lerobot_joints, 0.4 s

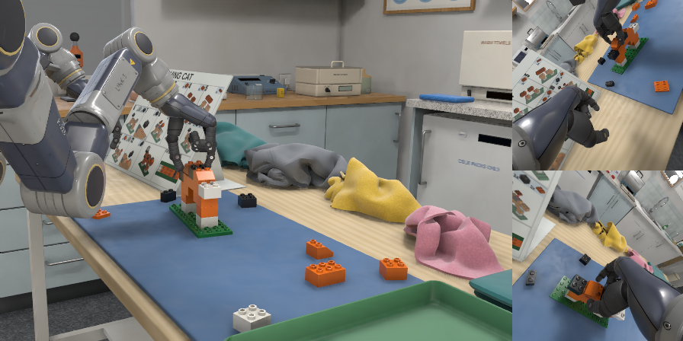R joints -53 50 3 72 -34 -97 45, 488 152 114, 2 -1 -100, 99 -11 2, 24, tips 15 19 125, 15 74 126, 7 43 72, -10 40 63, -21 39 58. L joints 70 34 -24 107 57 -114 -42, 378 391 122, 0 -1 -100, -86 51 -1, 25, tips 15 -19 124, 15 -75 125, 6 -44 74, -10 -40 66, -21 -39 59. Torso joints 534. Base. Camera 44 -829 338, 50 84 -22, 86 -51 2
{"right_j1.pos": -53.2, "right_j2.pos": 49.9, "right_j3.pos": 3.0, "right_j4.pos": 71.8, "right_j5.pos": -34.3, "right_j6.pos": -97.1, "right_j7.pos": 45.2, "right_grip.pos": 25, "right_thumb_x.pos": 14.7, "right_thumb_y.pos": 19.3, "right_thumb_z.pos": 124.6, "right_index_x.pos": 14.5, "right_index_y.pos": 74.1, "right_index_z.pos": 125.7, "right_middle_x.pos": 6.6, "right_middle_y.pos": 43.2, "right_middle_z.pos": 72.3, "right_ring_x.pos": -9.7, "right_ring_y.pos": 39.9, "right_ring_z.pos": 62.5, "right_little_x.pos": -21.3, "right_little_y.pos": 39.3, "right_little_z.pos": 57.9, "left_j1.pos": 69.9, "left_j2.pos": 34.3, "left_j3.pos": -24.0, "left_j4.pos": 107.2, "left_j5.pos": 57.1, "left_j6.pos": -114.4, "left_j7.pos": -42.5, "left_grip.pos": 26, "left_thumb_x.pos": 15.0, "left_thumb_y.pos": -18.8, "left_thumb_z.pos": 124.4, "left_index_x.pos": 15.4, "left_index_y.pos": -74.7, "left_index_z.pos": 125.0, "left_middle_x.pos": 6.0, "left_middle_y.pos": -43.6, "left_middle_z.pos": 74.0, "left_ring_x.pos": -10.0, "left_ring_y.pos": -40.5, "left_ring_z.pos": 66.0, "left_little_x.pos": -21.4, "left_little_y.pos": -39.0, "left_little_z.pos": 59.2, "t1.pos": 534.1, "forward.pos": 0.0, "left.pos": 0.0, "turn_left.pos": 0.0}

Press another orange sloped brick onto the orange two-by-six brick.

{"right_j1.pos": -53.4, "right_j2.pos": 51.4, "right_j3.pos": 2.8, "right_j4.pos": 72.5, "right_j5.pos": -34.6, "right_j6.pos": -99.2, "right_j7.pos": 44.3, "right_grip.pos": 25, "right_thumb_x.pos": 14.8, "right_thumb_y.pos": 19.2, "right_thumb_z.pos": 124.6, "right_index_x.pos": 14.5, "right_index_y.pos": 74.0, "right_index_z.pos": 125.6, "right_middle_x.pos": 6.6, "right_middle_y.pos": 43.6, "right_middle_z.pos": 73.5, "right_ring_x.pos": -9.6, "right_ring_y.pos": 39.9, "right_ring_z.pos": 65.3, "right_little_x.pos": -20.8, "right_little_y.pos": 38.8, "right_little_z.pos": 59.5, "left_j1.pos": 69.9, "left_j2.pos": 34.3, "left_j3.pos": -24.0, "left_j4.pos": 107.2, "left_j5.pos": 57.1, "left_j6.pos": -114.4, "left_j7.pos": -42.5, "left_grip.pos": 26, "left_thumb_x.pos": 15.6, "left_thumb_y.pos": -18.7, "left_thumb_z.pos": 124.4, "left_index_x.pos": 15.3, "left_index_y.pos": -74.6, "left_index_z.pos": 125.0, "left_middle_x.pos": 5.8, "left_middle_y.pos": -43.8, "left_middle_z.pos": 73.8, "left_ring_x.pos": -10.0, "left_ring_y.pos": -40.3, "left_ring_z.pos": 65.7, "left_little_x.pos": -21.2, "left_little_y.pos": -39.1, "left_little_z.pos": 59.3, "t1.pos": 534.1, "forward.pos": 0.1, "left.pos": 0.0, "turn_left.pos": 0.0}
